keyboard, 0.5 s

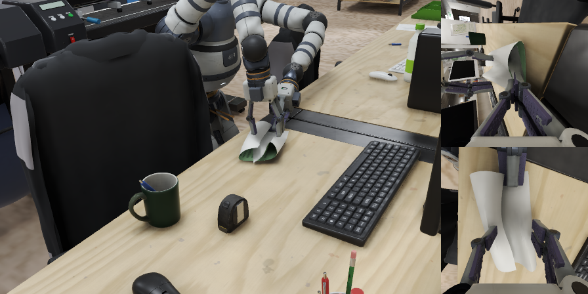R 107 540 1131, 14 99 -6, 91 -15 -38, 66. L 145 576 1219, -32 44 -84, 16 90 42, 0. Camera 594, -2 46 89, 100 4 0

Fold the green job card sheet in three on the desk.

R> d3 f10 s2 i4 j10 x1
